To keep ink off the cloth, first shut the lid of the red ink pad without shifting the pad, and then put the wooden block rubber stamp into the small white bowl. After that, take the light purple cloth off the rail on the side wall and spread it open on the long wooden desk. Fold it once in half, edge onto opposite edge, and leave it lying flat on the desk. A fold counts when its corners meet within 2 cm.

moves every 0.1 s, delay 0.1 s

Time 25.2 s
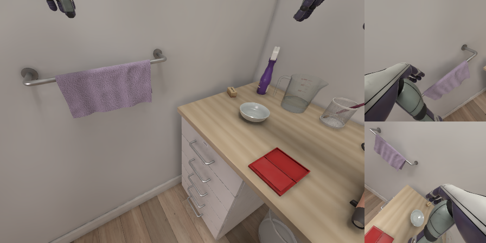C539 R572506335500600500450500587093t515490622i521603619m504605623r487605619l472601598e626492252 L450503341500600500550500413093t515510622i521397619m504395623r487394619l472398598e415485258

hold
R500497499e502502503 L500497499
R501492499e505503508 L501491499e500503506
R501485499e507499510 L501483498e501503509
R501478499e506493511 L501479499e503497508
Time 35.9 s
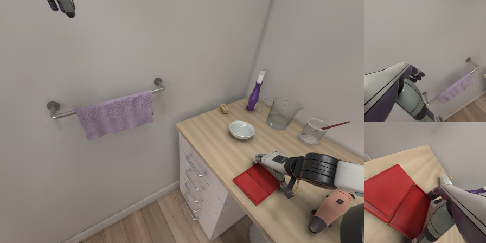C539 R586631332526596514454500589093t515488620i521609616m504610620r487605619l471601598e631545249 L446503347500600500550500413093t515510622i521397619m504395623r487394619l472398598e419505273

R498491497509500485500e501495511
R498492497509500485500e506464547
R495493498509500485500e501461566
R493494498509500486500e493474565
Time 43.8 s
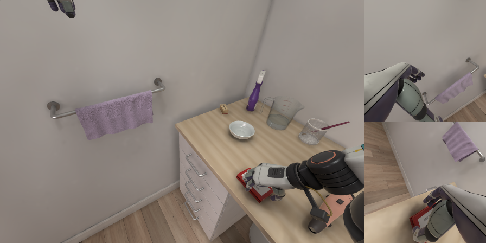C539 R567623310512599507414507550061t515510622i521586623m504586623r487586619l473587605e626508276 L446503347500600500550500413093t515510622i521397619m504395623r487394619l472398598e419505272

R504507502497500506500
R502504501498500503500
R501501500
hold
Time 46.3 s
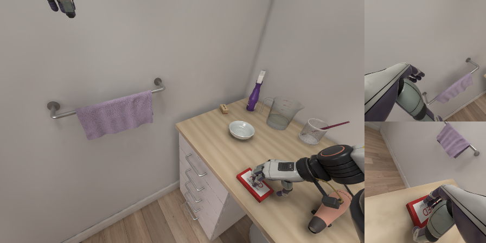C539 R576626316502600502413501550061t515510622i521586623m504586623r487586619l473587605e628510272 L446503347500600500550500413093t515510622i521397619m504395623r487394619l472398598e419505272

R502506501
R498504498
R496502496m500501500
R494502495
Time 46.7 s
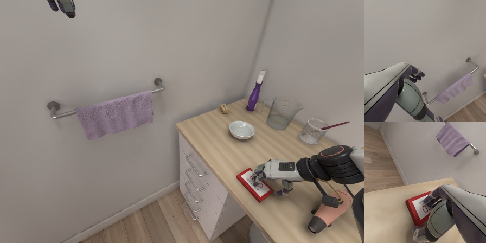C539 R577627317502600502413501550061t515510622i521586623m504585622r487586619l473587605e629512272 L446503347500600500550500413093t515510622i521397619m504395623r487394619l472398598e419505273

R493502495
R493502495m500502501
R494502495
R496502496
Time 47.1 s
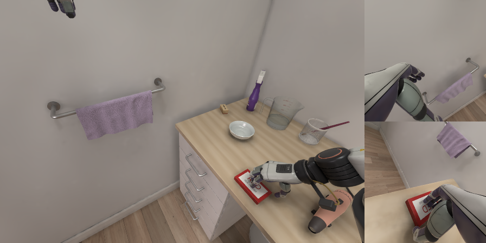C539 R574627315502600502413501550060t515510622i521586623m504585622r487586619l473587605e629513272 L446503347500600500550500413093t515510622i521397619m504395623r487394619l472398598e419505273

Rm501503501
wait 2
R498502498
R497501497m501504501
R498495498
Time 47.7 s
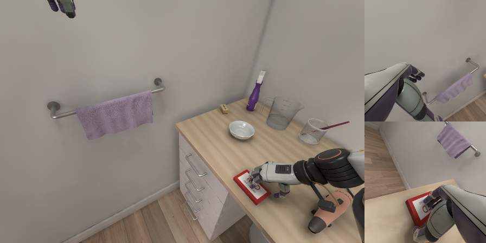C539 R574627315502600502413501550061t515510622i521586623m504585623r487586619l473587605e629513272 L446503347500600500550500413093t515510622i521397619m504395623r487394619l472398598e419505273

R499487502
R499479514m500499500
R499475527m499498499
R499475537500501500500
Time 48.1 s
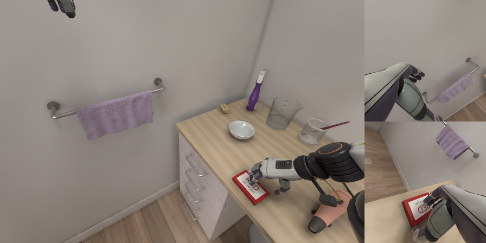C539 R573622317502600502413501550062t515510622i521586623m505588624r487586619l473587605e627507274 L446503347500600500550500413093t515510622i521397619m504395623r487394619l472398598e419505273

R499475542501503500500t500498500i500502500m500500499r500502500l500502499
R498474542502508499500m500501500
R497475541502512499500
R497478539502515499500t500498500i500501500m500502500r500502500l500502500
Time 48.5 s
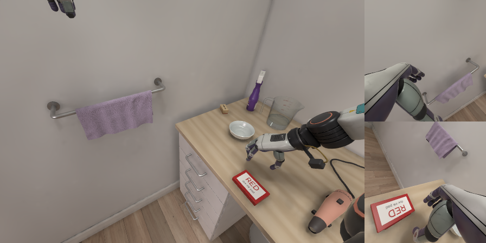C539 R573611335503600502417502555064t515508622i521587623m504587623r487588619l473588604e621498282 L446503347500600500550500413093t515510622i521397619m504395623r487394619l472398598e419505272

R497480537503516499500t500498500i500501500
R498480535504517499500t500497500i500502500m500503500r500503500l500502500
R498480534503517498500t500498500m500502500r500502500
R497480534503517498500t500497500i500503499m500503500r500503500l500502499
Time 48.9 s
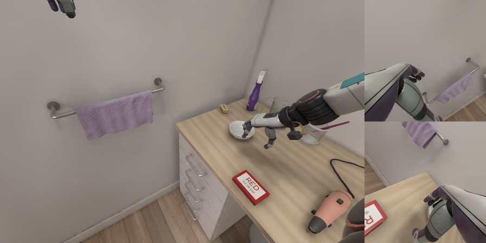C539 R572601352506600505432501574068t515506622i521589623m504589623r487590619l472590604e613490289 L446503347500600500550500413093t515510622i521397619m504395623r487394619l472398598e419505272

R497481534503517499500t500498500i500502500m500501500r500501500
R498481534503517499500t500497500i500503499m500503500r500503500l500502499
R498480534503516498500i500501500m500502500r500502500e468482519
R497480534503516498500t500497500i500503499m500503500r500503500l500502499e464482519
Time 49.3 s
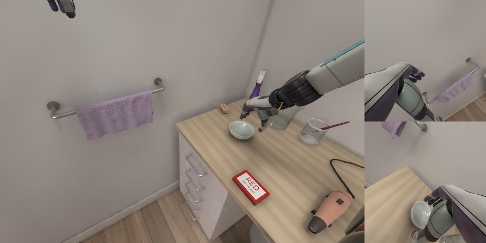C539 R571593367510599506454499589073t515503622i521592622m504592623r487592619l472592603e602482298 L446503347500600500550500413093t515510622i521397619m504395623r487394619l472398598e419505272

R497480534504517499500t500499500i500502500r500501500e461484518
R498481534504517499500t500497500i500503499m500503500r500503500l500503499e458486518
R498482532503516499500t500498500i500501500m500501500r500502500l500501499e456488517
R498486525502512499500t500497500i500502499m500502500r500503500l500502499e464492513
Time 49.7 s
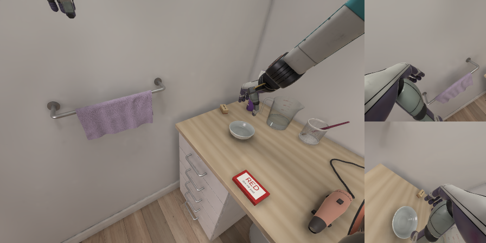C539 R570584383514599508479496598079t515501622i521594622m504595623r487595619l472594602e584475306 L446503347500600500550500413093t515510622i521397619m504395623r487394619l472398598e419505272

R498490517502508499500e477497508
R500494508501504499500l500501500e490499503
Rm500501500
hold
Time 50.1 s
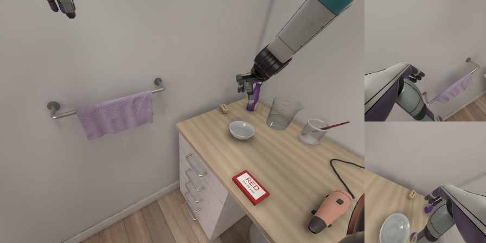C539 R569580391516598507492494600083t515498622i521596621m504596623r487598619l472596601e572472311 L446503347500600500550500413093t515510622i521397619m504395623r487394619l472398598e419505272

hold
R500500500
R500504500e505506499 L500504500e502508503
R500511500e512514499 L500511500e503520507
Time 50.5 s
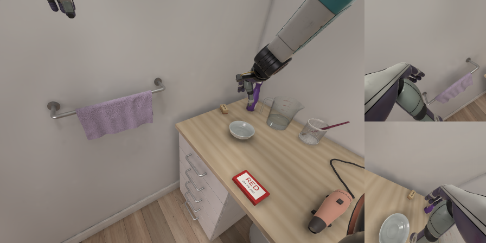C539 R569580391516598508492494599083t515498622i521596621m504597623r487598619l472596601e572472311 L446503347500600500550500413093t515510622i521397619m504395623r487394619l472398598e419505272

R500518500e516521499 L500519501e503528508
R501523500e520527499 L500523501e501530507
R500524499e521530499 L500525500e498527505
R500521499e517527498 L500521499e497520502
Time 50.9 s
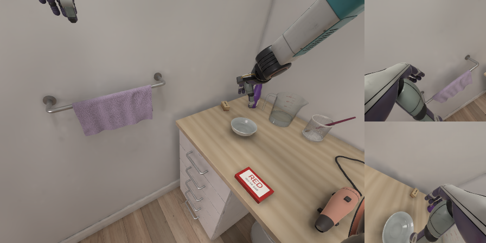C539 R570581390516598507492494599083t515498622i521596621m504597623r487598619l472596601e580475309 L447505347500600500550500413093t515510622i521397619m504395623r487394619l472398598e420510274

R500520500e516527498 L500519499e496518501
R500519500e515527498 L500519499e496518502
R500519499e514526498 L500519500e496517502
R500518499e514526497 L500517500e496516501
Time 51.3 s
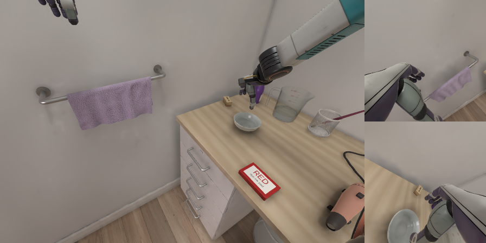C539 R571582388516598507492494599083t515498622i521596621m504597623r487598619l472596601e588477307 L448506345500600500550500413093t515510622i521397619m504395623r487394619l472398598e420509273

R500518500e517530497 L500518499e496516501
R500519500e519532496 L500519499e495517501
R500518500e521534495 L500517499e496516501
R500513499e521533493 L500513498e497513502
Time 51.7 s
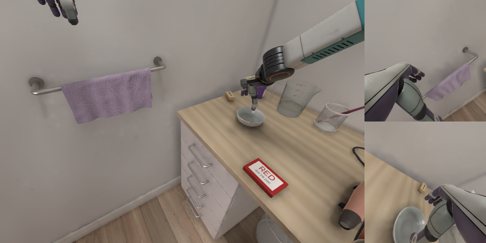C539 R572582386516598507492494599083t515498622i521596621m504597623r487598619l472596601e597482303 L449505343500600500550500413093t515510622i521397619m504395623r487394619l472398598e419507272

R500506499e520529491 L501506498e499507501
Re515519494 L501500498
hold
hold
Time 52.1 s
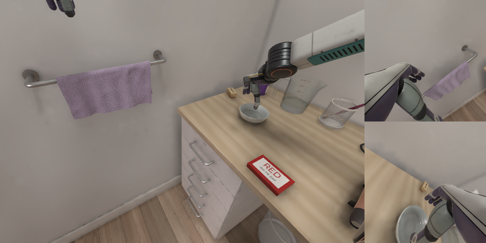C539 R573579385516598508492494599083t515498622i521596621m504597623r487598619l472596601e606489299 L450502341500600500550500413093t515510622i521397619m504395623r487394619l472398598e419506271

hold
L500501501
R500500503
R500500509
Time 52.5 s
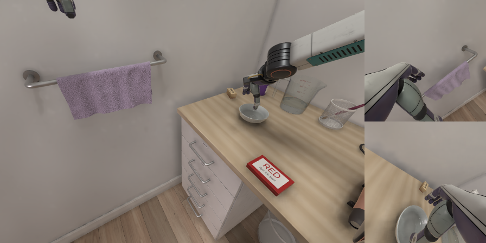C539 R573580385516598508492494599083t515498622i521596621m504597623r487598619l472596601e606489299 L450503341500600500550500413093t515510622i521397619m504395623r487394619l472398598e419506271

R499501519
R498501530
R497502539
R497502544e473508528 L500500499
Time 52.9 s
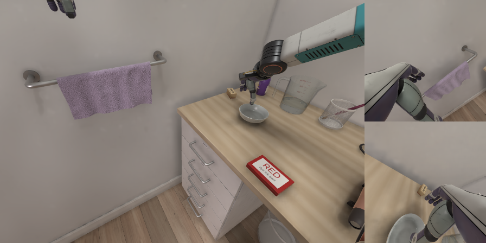C539 R572580396516598507492494600083t515498622i521596621m504597623r487598619l472596601e602492305 L450503341500600500550500413093t515510622i521397619m504395623r487394619l472398598e419506271

R497502545501500500500e469509529
R496501546
R497503546
R498506546 L500500500
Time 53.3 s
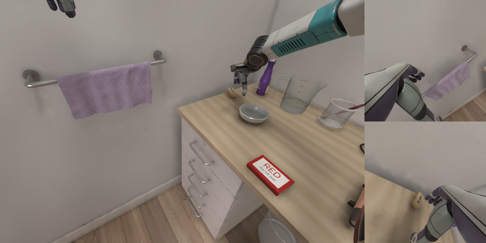C539 R571581416517598507492494600083t515498622i521596621m504597623r487598619l472596601e590496317 L450503341500600500550500413093t515510622i521397619m504395623r487394619l472398598e419506271

R497511542
R498517534
R499518525
R499514517
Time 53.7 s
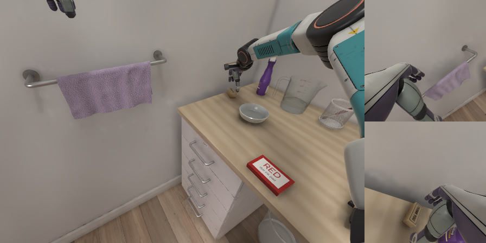C539 R570586431516598507492494600083t515498622i521596621m504597623r487598619l472596601e578511328 L450503341500600500550500413093t515510622i521397619m504395623r487394619l472398598e419506271

R499509509
R500503503
hold
hold
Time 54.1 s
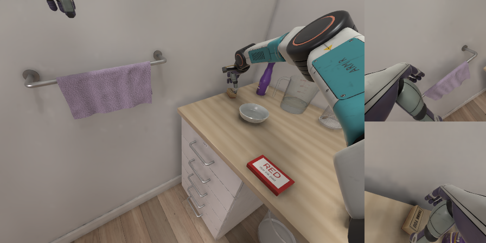C539 R570591436516598508492494599083t515498622i521596621m504597623r487598619l472596601e574519331 L450503341500600500550500413093t515510622i521397619m504395623r487394619l472398598e419506271

R500500500
hold
hold
R500507499e495500501
R499514498500499500500t500501500i500498500m500498500r500498500l500499501e489499502
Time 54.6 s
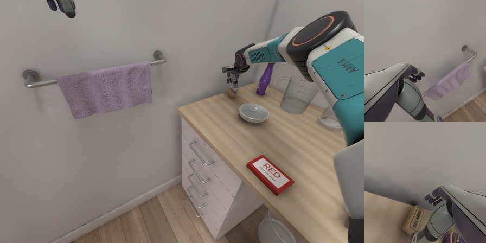C539 R570591436516598508492493599083t515498622i521596621m504597623r487598619l472596601e573519331 L450503341500600500550500413093t515510622i521397619m504395623r487394619l472398598e419506271

R499514498500498500500t500505500i500495501m500494500r500494500l500496502e488499503
R500510498t500508500i500492501m500491500r500491500l500493503e487498503
R499510497500499500500t500511500i500491501m500490500r500490500l500492503e484498505
R499507499t500510500i500490501m500489500r500490500l500491503e480497503
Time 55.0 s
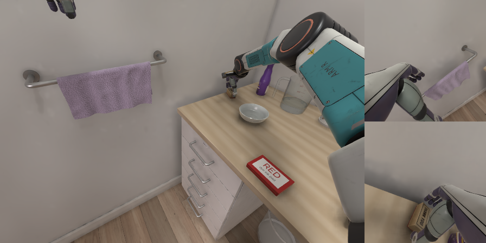C539 R569597435516598508490494599074t515502622i521591622m504592623r487592619l472592603e568519333 L450503341500600500550500413093t515510622i521397619m504395623r487394619l472398598e419506271

Rt500508500i500491501m500495500r500495500l500492502e485499503
R501499500501501500500t500503500i500497500m500495500r500495500l500497501
Rt500499500i500498500m500499500r500494500l500497501
R500500500500500500500t500504500i500496500m500499500l500497501
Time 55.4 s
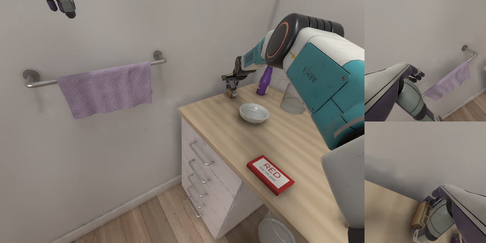C539 R569599435517598509490493599060t515508622i521584623m504583623r487583619l472583606e562518334 L450503341500600500550500413093t515510622i521397619m504395623r487394619l472398598e419506271

R500500500t500510499i499493500m500498499
Rt501511499
Rt501514499i500490500m500494500r500498500l500498500
Rt500512498m500493500r500496500l500496501
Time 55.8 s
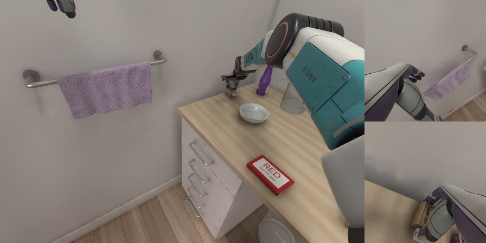C539 R569599435517598509490493599058t515510622i521583623m504583622r487578619l472580607e562518334 L450503341500600500550500413093t515510622i521397619m504395623r487394619l472398598e419506271

hold
hold
R500493500
R500485500e504490498
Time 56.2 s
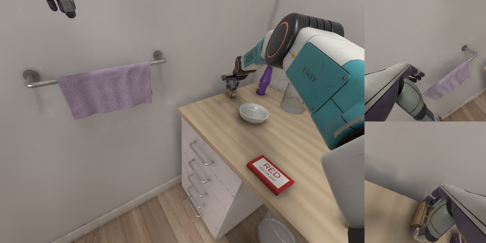C539 R569599435517598509490493599058t515510623i522583623m504583623r487575619l472576608e562518334 L450503341500600500550500413093t515510622i521397619m504395623r487394619l472398598e419506271

R500473498e509480495 Le500501500
R501464494500501500500e511470491
R503468481500503500500e508457487
R507479466500505500500e505449483
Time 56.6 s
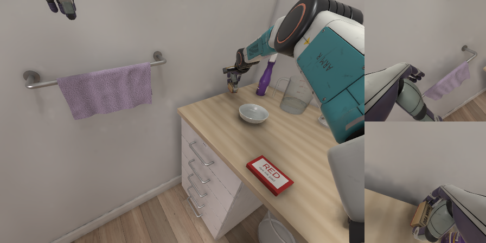C539 R569588434517598509490493599057t515510623i522583623m504583623r487575619l472576608e565510332 L450503341500600500550500413093t515510622i521397619m504395623r487394619l472398598e419507272

R509487458500506500500e496450481
R510495456500506500500e486459484
R508499466499505500500e489472487
R505499476499504500500e498483491
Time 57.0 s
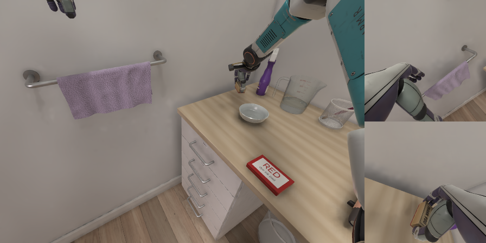C539 R573582417517598508499492600057t515510623i522583623m504583623r487575619l472576608e564488324 L450503341500600500550500413093t515510622i521397619m504395623r487394619l472398598e419506272

R504500481499503500500e504488492
R503499482500503500500e509490492
R504500481500503500500e518491489
R507499471500504500500e541492481
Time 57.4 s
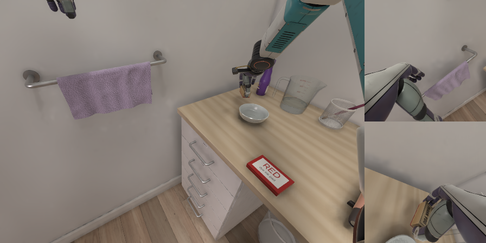C539 R575582408518598506504493600057t515510623i522583623m504583623r487575619l472576608e564482320 L450503341500600500550500413093t515510622i521397619m504395623r487394619l472398598e419506272

R510499460499506500500e559495472
R508500458500506500500e558501471
R506503461500505500500e544504475
R505508474e525506487
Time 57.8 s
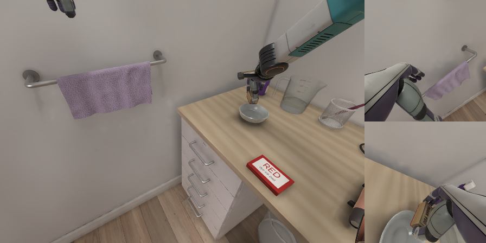C539 R578582395517598505511493599057t515510623i522583623m504583623r487575619l472576608e587480309 L450503341500600500550500413093t515510622i521397619m504395623r487394619l472398598e419506272

R503512487499502499500
R501510496
R501504499
hold
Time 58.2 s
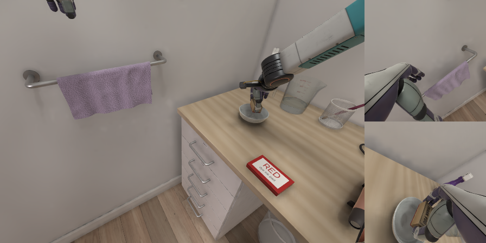C539 R580586385518598504515493599057t515510623i522583623m504583623r487575619l472576608e594483306 L450503341500600500550500413093t515510622i521397619m504395623r487394619l472398598e419507272

hold
hold
hold
R499505499
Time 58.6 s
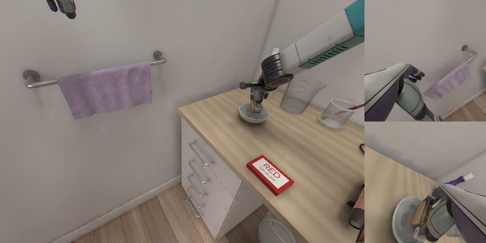C539 R580586385518598504515493599057t515510623i522583623m504583623r487575619l472576608e594483306 L450503341500600500550500413093t515510622i521397619m504395623r487394619l472398598e419507271

R499510499
R499515499
R500517499
R500514499
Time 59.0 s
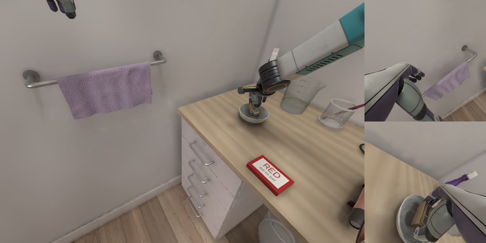C539 R579590385518598504516493599057t515510623i522583623m504583623r487575619l472576608e596487308 L450503341500600500550500413093t515510622i521397619m504395623r487394619l472398598e419507272

R499510499
R500508499
R500507499t500509499i499492500m500495500
Rt500503500i500497500m500498500
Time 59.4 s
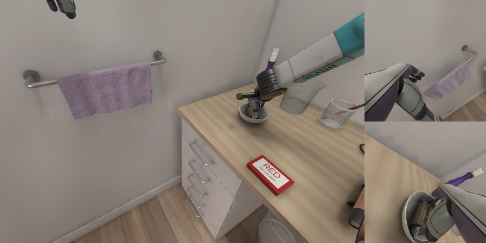C539 R579596385519598504516493599057t515510623i522583623m504583623r487574619l472576608e598492309 L450503341500600500550500413093t515510622i521397619m504395623r487394619l472398598e419507272

Rt500499500i500501500m500501500
Rr500501500l500501500
Rt500499500i500501500m500501500r500502500l500502500
Rt501499500i500501500m500501500
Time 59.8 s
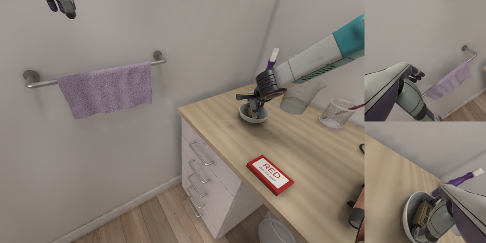C539 R579596385519598504516493599060t515509623i521585623m504584623r487575619l472576607e598492309 L450503341500600500550500413093t515510622i521397619m504395623r487394619l472398598e419507272

Rt501496500i500503500m500503500r500504500l500504499
Rt501495500i500503500m500503500
Rt501495500i500504500r500503500
Rt501494500
Rt501494499i500505499
